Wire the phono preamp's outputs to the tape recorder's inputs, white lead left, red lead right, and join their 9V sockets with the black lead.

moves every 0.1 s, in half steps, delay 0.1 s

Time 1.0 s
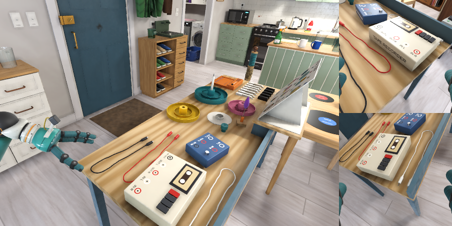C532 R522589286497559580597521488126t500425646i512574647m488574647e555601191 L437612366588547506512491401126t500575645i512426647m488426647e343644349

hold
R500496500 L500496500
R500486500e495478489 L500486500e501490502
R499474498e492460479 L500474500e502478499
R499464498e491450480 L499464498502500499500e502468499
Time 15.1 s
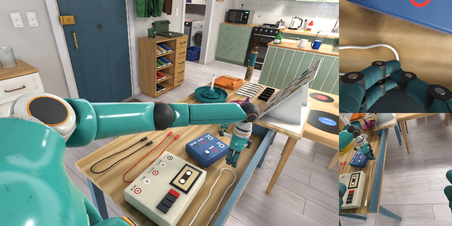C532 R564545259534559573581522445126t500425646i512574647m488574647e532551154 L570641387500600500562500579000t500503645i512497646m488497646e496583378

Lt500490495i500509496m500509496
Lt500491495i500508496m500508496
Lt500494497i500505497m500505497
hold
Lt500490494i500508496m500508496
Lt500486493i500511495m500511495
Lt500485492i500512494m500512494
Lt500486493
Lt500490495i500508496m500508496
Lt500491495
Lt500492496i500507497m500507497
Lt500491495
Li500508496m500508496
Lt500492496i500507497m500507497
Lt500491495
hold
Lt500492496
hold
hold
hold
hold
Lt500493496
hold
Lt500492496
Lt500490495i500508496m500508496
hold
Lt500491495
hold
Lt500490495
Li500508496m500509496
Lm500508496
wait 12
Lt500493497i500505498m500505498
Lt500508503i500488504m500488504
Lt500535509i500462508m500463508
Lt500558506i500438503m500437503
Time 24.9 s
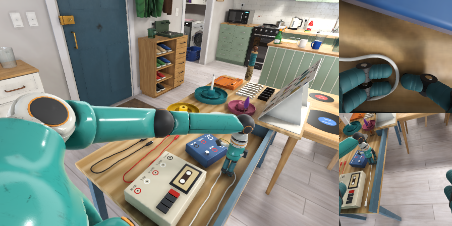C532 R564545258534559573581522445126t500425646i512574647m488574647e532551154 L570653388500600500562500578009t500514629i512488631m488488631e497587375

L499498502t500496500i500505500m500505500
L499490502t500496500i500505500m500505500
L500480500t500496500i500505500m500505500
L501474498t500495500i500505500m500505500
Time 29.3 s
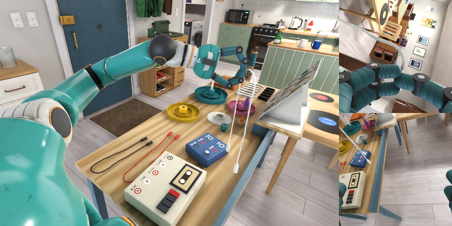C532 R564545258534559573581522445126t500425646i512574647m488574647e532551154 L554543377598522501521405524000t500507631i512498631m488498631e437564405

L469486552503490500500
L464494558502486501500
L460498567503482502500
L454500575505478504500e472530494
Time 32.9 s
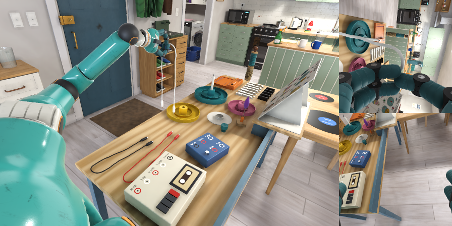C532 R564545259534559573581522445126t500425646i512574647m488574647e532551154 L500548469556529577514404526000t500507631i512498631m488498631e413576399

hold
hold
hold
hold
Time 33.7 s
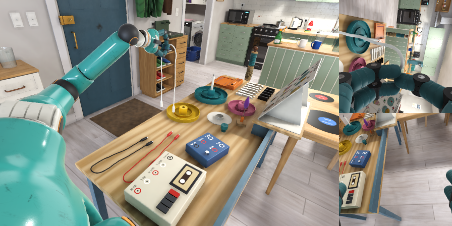C532 R564545258534559573581522445126t500425646i512574647m488574647e532551154 L500551468556530577515405526000t500507631i512498631m488498631e412579398

L490548483495500504500
L486550479494500505500
L482552474490500507500
L477554468488500509500
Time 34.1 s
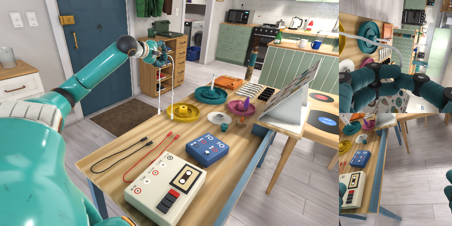C532 R564545259534559573581522445126t500425646i512574647m488574647e532551154 L498560465555534576517406529000t500507631i512498631m488498631e409583396

L474556465486500509500
L470554460484502511500
L467554458483502512500e473516480
L465556454479500514500e474514481
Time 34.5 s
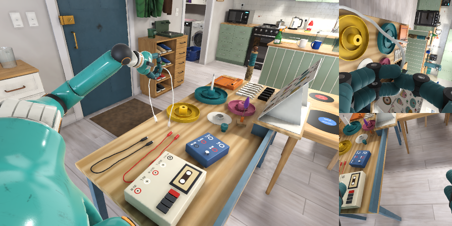C532 R564545259534559573581522445126t500425646i512574647m488574647e532551154 L492572457553545572524411538000t500507631i512498631m488498630e403587392

L463558450478500516500
L461558448478500516500
L458560449475500516500
L458560449475500516500
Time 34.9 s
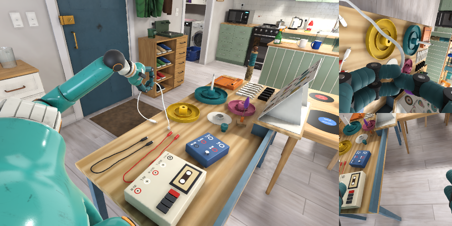C532 R564545259534559573581522445126t500425646i512574647m488574647e532551154 L483586446547561564534421551000t500507631i512498631m488498630e396589387

L460564447477502518500
L458568449477502518500t500484487e475512474
L457568448474500518500
L460568447474500518500i500513491
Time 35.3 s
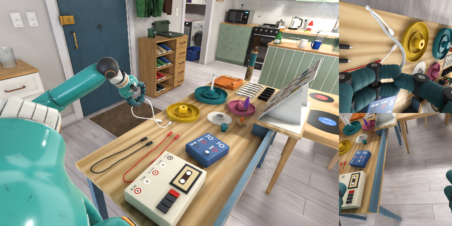C532 R564545259534559573581522445126t500425646i512574647m488574647e532551154 L474600434538577551543436564000t500507631i512498631m488499630e390591381

L460568447474500518500
L461568448476500519500
L461568448476502519500
L463566450477502518500m500513492e484510478
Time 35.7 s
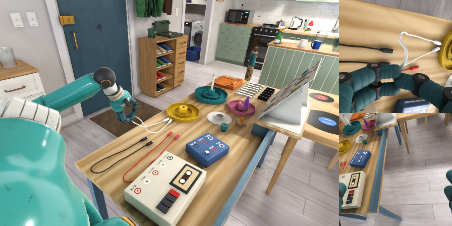C532 R564545259534559573581522445126t500425646i512574647m488574647e532551154 L464616422526590535551456574000t500507631i512498631m488499630e384591376

L462564451478500516500
L463562452478500516500
L465560454479500514500t500483487
L468554459483500512500
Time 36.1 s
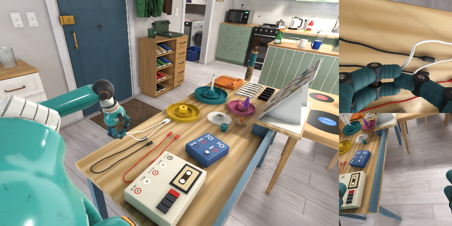C532 R564545259534559573581522445126t500425646i512574647m488574647e532551154 L455630411514597519556476580000t500507631i512499631m488499631e380593372

L472550464486500512500m500513491
L476546469488500509500
L479542474490500507500e496514482
L486536479492500504500e498514483
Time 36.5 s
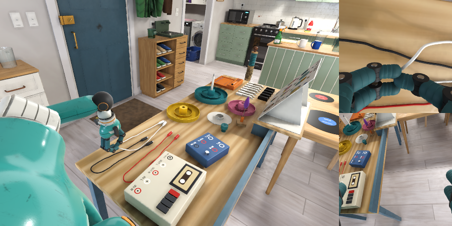C532 R564545259534559573581522445126t500425646i512574647m488574647e532551154 L448643401505600507557491581000t500507631i512498631m488499631e377595366

L490530483495500504500
L494516491
L497506498
hold
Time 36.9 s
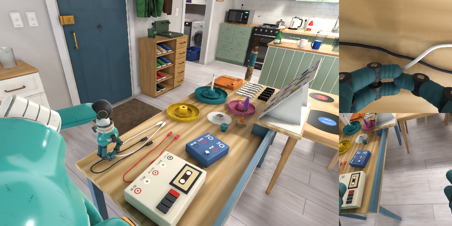C532 R564545259534559573581522445126t500425646i512574647m488574647e532551154 L446648398503600504557495582000t500507631i512498631m488499631e377596365

L500500500
hold
hold
Lt500490491i500506494m500506495
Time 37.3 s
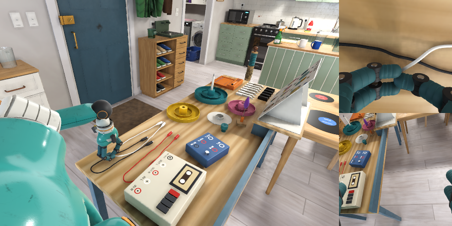C532 R564545259534559573581522445126t500425646i512574647m488574647e532551154 L446648398503600504557495582000t500507631i512498631m488499631e377596365

Lt500504496i500492498m500492498
Lt500513499i500485499m500485499
Lt500516502i500482501m500482501
Lt500511502
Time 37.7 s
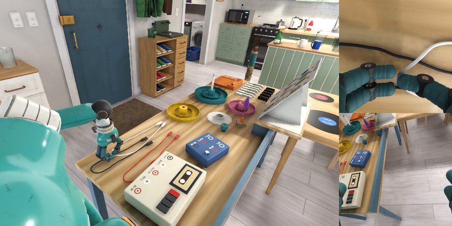C532 R564545259534559573581522445126t500425646i512574647m488574647e532551154 L446648398503600504557495582008t500514629i512489630m488490629e377596365

Lt500504500i500494501
Li500498500m500498500
hold
hold
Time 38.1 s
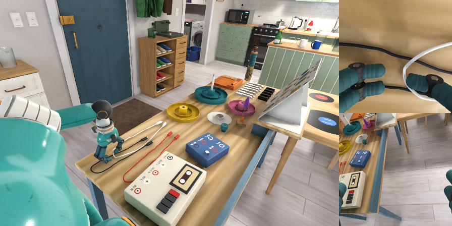C532 R564545259534559573581522445126t500425646i512574647m488574647e532551154 L446648398503600504557495582024t500521630i512480631m488480630e377596365

hold
hold
L506488522496494489500
L512476544491488476500
L515472556485484466500
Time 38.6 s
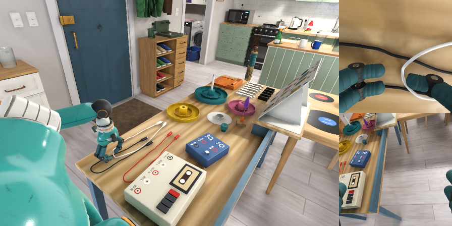C532 R564545258534559573581522445126t500425646i512574647m488574647e532551154 L447647400506600503556494583024t500521630i512480631m488480630e377596365

L518470563480482463500
L521468566476478462500
L525468566474474465500e536522525
L531470566472472471500
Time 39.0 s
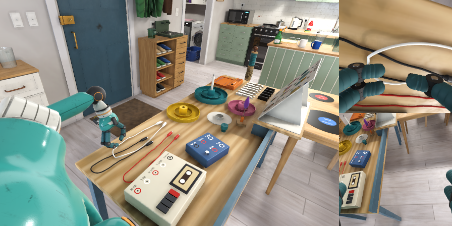C532 R564545259534559573581522445126t500425646i512574647m488574647e532551154 L451640413533594491542494591024t500521630i512480631m488480630e380599367

L534472565470468477500
L536474562470464487500
L538474559470460497500
L542478554472458507500
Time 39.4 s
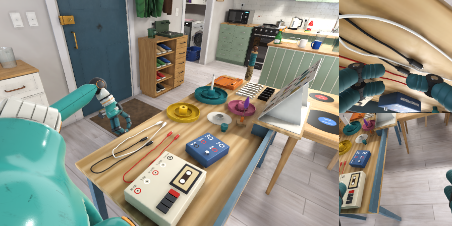C532 R564545259534559573581522445126t500425646i512574647m488574647e532551154 L461633429553583480515514598024t500521630i512480631m488480630e394599379

L543480550475458516500
L541482546479460524500
L540484543482460527500
L540486540488460529500
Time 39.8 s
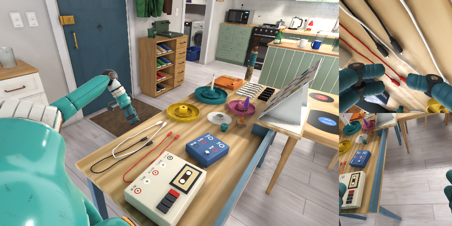C532 R564545259534559573581522445126t500425646i512574647m488574647e532551154 L469629438549585480485531594024t500521630i512480631m488480630e402594387

L540488537492460531500
L541488536493458532500
L544488538496458532500
L548490539502458531500
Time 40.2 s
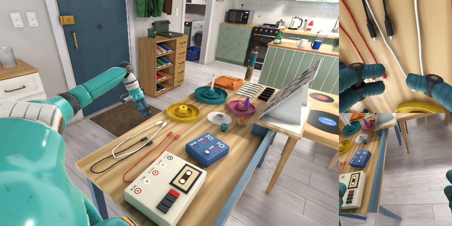C532 R564545259534559573581522445126t500425646i512574647m488574647e532551154 L477627447533593486450530581024t500521630i512480631m488480630e414586396

L551494538507458530500
L558498543511460526500
L562504547514460521500
L556518539518466513500
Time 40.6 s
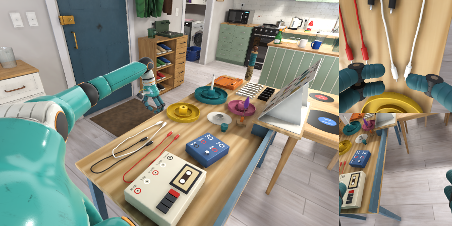C532 R564545258534559573581522445126t500425646i512574647m488574647e532551154 L488625456514599497422513562024t500521630i512480631m488480630e432579402

L544534528517474508500
L525544516512482504500
L514540508509490502500
L505524504506496499500
